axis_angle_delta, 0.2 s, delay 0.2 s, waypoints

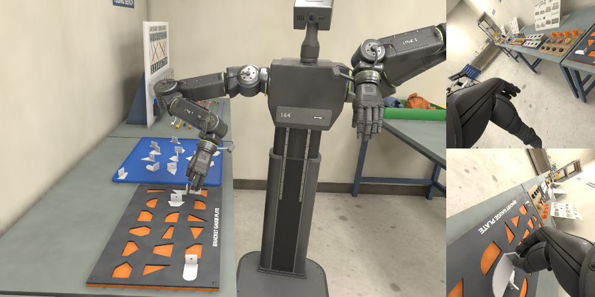R 413 -325 80, -3 -34 -94, 99 11 -7, 0, tips 12 33 104, 19 44 105, 5 44 105, -9 36 47, -18 35 43. L 460 116 324, 0 0 -100, -100 0 0, 81, tips 13 10 103, 18 -89 104, 3 -90 105, -11 -90 102, -24 -88 86. Base. Camera 1340 -87 571, -92 -15 -35, -18 98 4

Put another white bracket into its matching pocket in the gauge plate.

right position: 1.7 2.0 -2.7; rotation: -0.60 -0.73 0.33 0.2; thumb: 0.2 1.3 -0.5; index: -0.2 -0.7 -0.3; middle: 0.0 -0.5 -0.3; ring: 0.0 0.0 0.0; little: 0.1 -0.1 0.1
left position: -0.1 -0.1 0.0; rotation: -0.82 -0.55 -0.17 0.1
base: 0.0 0.0 0.1
